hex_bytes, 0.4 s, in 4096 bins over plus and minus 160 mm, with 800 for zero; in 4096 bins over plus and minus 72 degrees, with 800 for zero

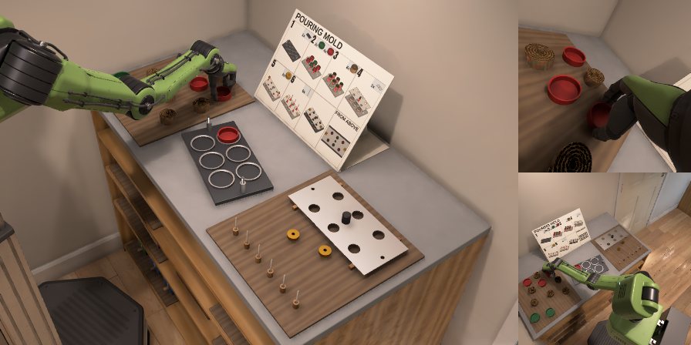R -104 1091 1501, 0 100 0, 49 0 87, 53, tips 15 12 124, 24 80 125, 6 80 125, -10 40 60. Base. Camera 1120, 1 69 72, 100 -1 0

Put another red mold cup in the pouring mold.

7FF8016E680080080098F8008008008008008008008008008008077EB800800800
